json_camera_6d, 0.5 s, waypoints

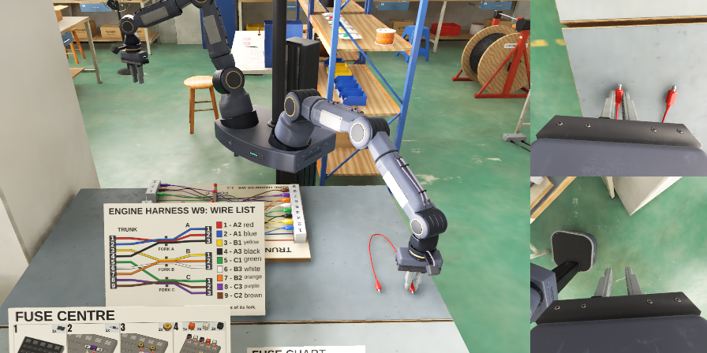R -540 -411 1717, 0 85 52, -88 -25 41, 23. L 417 310 1147, 0 85 52, -99 -5 9, 12. Base. Camera 878, 0 -85 -52
{"right": {"position": [-0.540, -0.411, 1.717], "rotation": [-0.476, 0.457, -0.751, -0.879, -0.246, 0.408], "gripper": 0.023}, "left": {"position": [0.417, 0.310, 1.147], "rotation": [-0.105, 0.522, -0.847, -0.994, -0.054, 0.091], "gripper": 0.012}, "base": [0.000, 0.000, 0.000]}

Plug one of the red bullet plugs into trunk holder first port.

{"right": {"position": [-0.540, -0.411, 1.717], "rotation": [-0.476, 0.457, -0.751, -0.879, -0.245, 0.408], "gripper": 0.023}, "left": {"position": [0.413, 0.248, 1.112], "rotation": [-0.088, 0.523, -0.848, -0.996, -0.044, 0.076], "gripper": 0.000}, "base": [0.000, 0.000, 0.000]}
